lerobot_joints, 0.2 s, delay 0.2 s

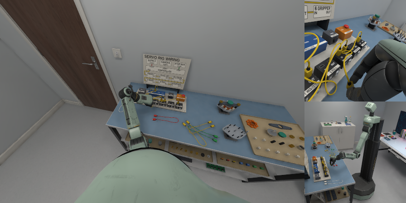R joints -11 27 91 -51 -111 90, 659 -55 94, 22 -16 -96, -12 -98 14, 1, tips 18 42 148, 23 71 150, 8 54 75, -14 51 67. Torso joints 621. Base. Head -8 50. Camera 107 -10 777, 64 -9 -76, -13 -99 0
{"j1.pos": -11.2, "j2.pos": 26.5, "j3.pos": 91.1, "j4.pos": -51.0, "j5.pos": -110.8, "j6.pos": 89.9, "grip.pos": 1, "thumb_x.pos": 18.5, "thumb_y.pos": 42.3, "thumb_z.pos": 148.3, "index_x.pos": 22.6, "index_y.pos": 70.9, "index_z.pos": 150.0, "middle_x.pos": 8.4, "middle_y.pos": 54.4, "middle_z.pos": 75.4, "ring_x.pos": -13.8, "ring_y.pos": 51.5, "ring_z.pos": 67.3, "t1.pos": 621.2, "forward.pos": 0.0, "left.pos": 0.0, "turn_left.pos": 0.0, "pan.pos": -7.6, "tilt.pos": 49.8}

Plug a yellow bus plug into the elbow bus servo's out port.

{"j1.pos": -17.2, "j2.pos": 30.8, "j3.pos": 81.3, "j4.pos": -50.6, "j5.pos": -103.3, "j6.pos": 125.7, "grip.pos": 0, "thumb_x.pos": 21.7, "thumb_y.pos": 62.1, "thumb_z.pos": 141.4, "index_x.pos": 25.2, "index_y.pos": 51.3, "index_z.pos": 142.2, "middle_x.pos": 8.3, "middle_y.pos": 54.2, "middle_z.pos": 75.9, "ring_x.pos": -13.8, "ring_y.pos": 51.5, "ring_z.pos": 67.2, "t1.pos": 621.2, "forward.pos": 0.0, "left.pos": 0.0, "turn_left.pos": 0.0, "pan.pos": -7.5, "tilt.pos": 49.8}
